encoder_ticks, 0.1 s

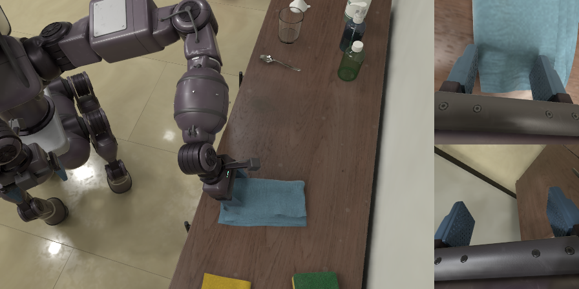R joints 135 35 -54 112 -83 113 -72, 587 75 956, 0 0 -100, 0 100 0, 94. L joints -29 119 68 100 -110 76 89, 764 483 827, 26 42 -87, 76 -64 -8, 67. Torso joints 10. Camera 1108 295 1691, -48 20 -85, 47 88 -5
3583,2442,1432,3319,1102,3328,1226,94,1716,3405,2821,3185,798,2911,3061,67,10

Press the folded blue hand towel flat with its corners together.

3584,2441,1432,3318,1102,3329,1226,94,1710,3394,2819,3191,796,2863,3080,58,10
